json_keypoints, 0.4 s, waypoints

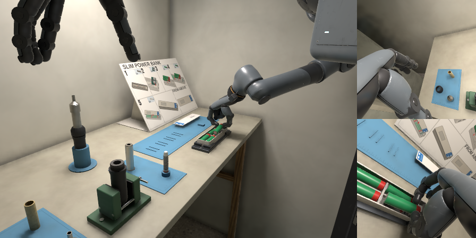R 241 -397 844, -12 -6 -99, 61 -79 -3, 5, tips 17 28 109, 25 56 110, 6 45 63, -14 43 56. L 602 72 1142, 0 0 -100, -100 0 0, 96, tips 17 13 122, 29 -106 123, 6 -107 125, -18 -107 121. Base. Camera 529 403 1159, -14 -93 -33, -99 15 1
{"right": {"points": [256.3, -390.3, 963.2, 233.6, -386.9, 844.8, 249.2, -406.9, 843.9], "thumb": [17.1, 28.5, 109.0], "index": [24.7, 56.0, 109.9], "middle": [5.6, 44.8, 62.8], "ring": [-13.6, 43.4, 55.6]}, "left": {"points": [602.1, 72.5, 1262.1, 544.0, 72.5, 1142.1, 660.0, 72.5, 1142.0], "thumb": [16.9, 12.6, 122.0], "index": [29.1, -106.0, 123.5], "middle": [5.6, -106.9, 124.6], "ring": [-18.0, -107.0, 121.0]}, "base": [0.0, 0.0, 0.000]}

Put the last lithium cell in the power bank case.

{"right": {"points": [258.9, -389.0, 957.9, 234.9, -389.6, 839.9, 246.9, -405.6, 839.2], "thumb": [18.0, 39.5, 104.0], "index": [23.7, 46.1, 103.8], "middle": [5.6, 44.8, 63.1], "ring": [-13.4, 43.5, 55.6]}, "left": {"points": [602.1, 72.5, 1261.9, 544.1, 72.6, 1141.9, 660.1, 72.5, 1141.9]}}
